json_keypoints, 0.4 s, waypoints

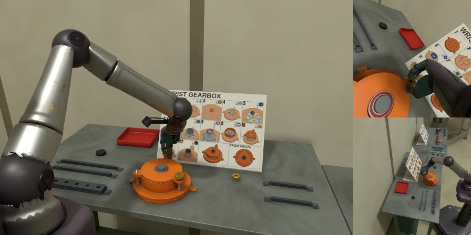R 561 -133 89, 0 0 -100, 84 55 0, 21, tips 14 28 124, 24 64 125, 6 64 125, -10 41 56, -22 42 51. Base. Camera -298 -445 586, 89 29 -36, 30 -95 -1
{"arm": {"points": [560.9, -133.1, 208.9, 543.6, -144.0, 88.9, 577.9, -121.5, 88.9], "thumb": [14.4, 27.9, 124.5], "index": [24.4, 63.6, 125.2], "middle": [6.3, 64.4, 124.9], "ring": [-10.0, 41.4, 56.4], "little": [-21.8, 41.7, 51.0]}, "base": [0.0, 0.0, 0.000]}

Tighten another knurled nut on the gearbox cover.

{"arm": {"points": [560.5, -131.6, 208.9, 536.8, -136.8, 88.9, 584.3, -127.1, 88.9], "thumb": [14.5, 23.7, 124.5], "index": [24.6, 68.1, 125.1], "middle": [6.3, 69.0, 125.1], "ring": [-9.2, 40.4, 57.3], "little": [-21.1, 40.8, 51.8]}, "base": [0.0, 0.2, 0.000]}
